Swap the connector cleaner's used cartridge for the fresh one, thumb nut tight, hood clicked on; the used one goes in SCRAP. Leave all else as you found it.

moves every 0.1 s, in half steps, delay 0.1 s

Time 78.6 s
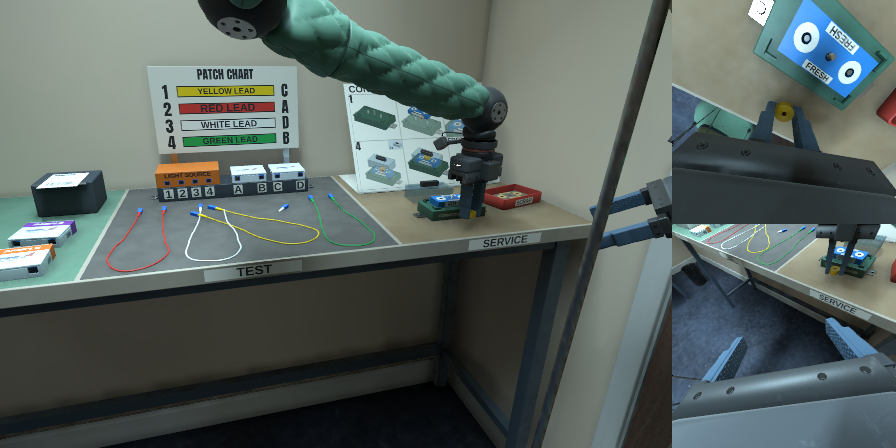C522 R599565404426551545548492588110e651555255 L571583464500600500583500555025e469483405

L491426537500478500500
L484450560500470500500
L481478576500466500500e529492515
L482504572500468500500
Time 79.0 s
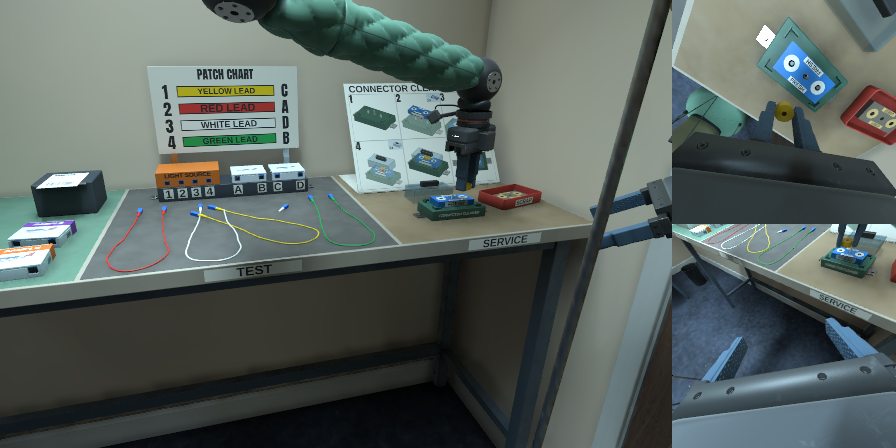C522 R599565404426551545548492588110e651555255 L569570473500600500573500568025e467478407

L488516553500472500500
L492524525502484501500
L498520506502494501500
L499512498
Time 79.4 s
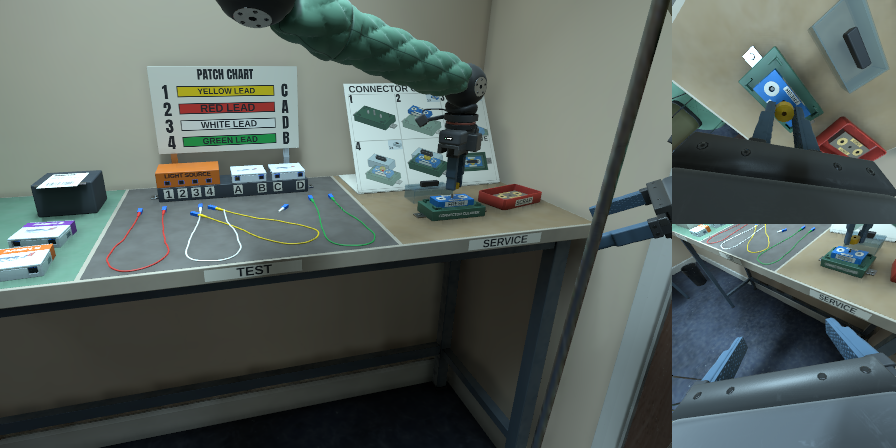C522 R599566404426551545548492588110e651555255 L567574483500600500561501579025e472479409

hold
hold
L499498498
hold
hold
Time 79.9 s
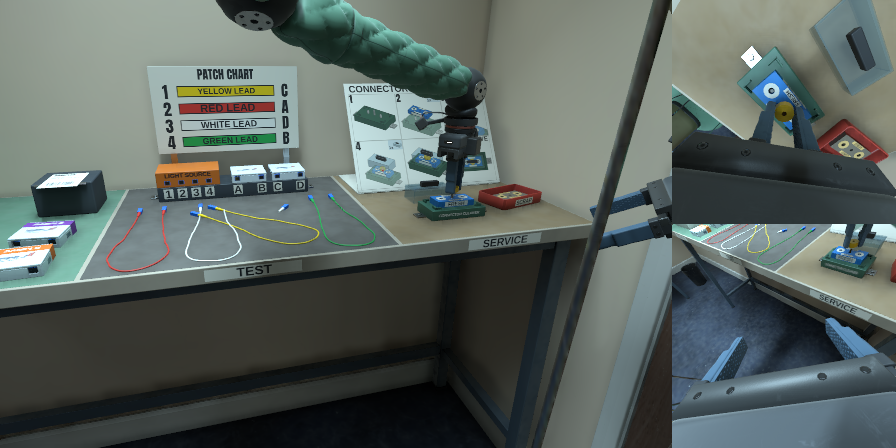C522 R599565404426551545548492588110e651555255 L567575483500600500561500579025e473480408

L499498498
L499502496
L499504496
L499504498
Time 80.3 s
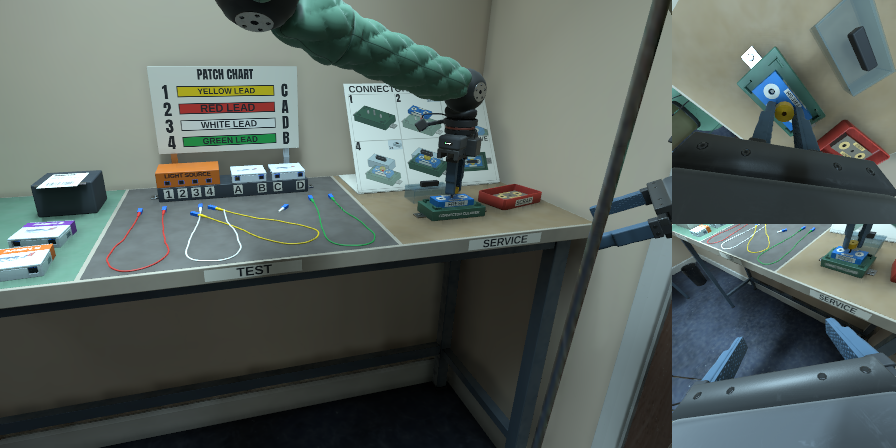C522 R599566404426551545548492588110e651555255 L567576483500600500561501579025e473480408

L498504499
L499504498
L501504498
hold
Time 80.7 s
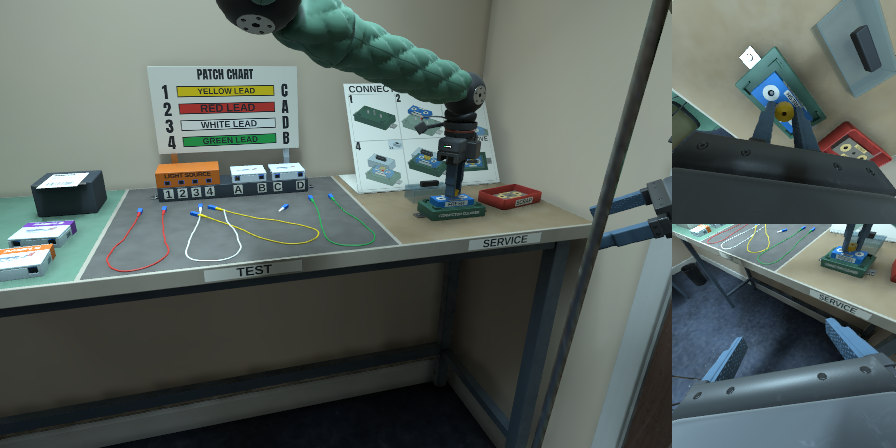C522 R599566404426551545548492588110e651555255 L567577483500600500561500579025e473481408

hold
L499500496500520500500
L499500496500538500500
L499500496500548500500e510492507
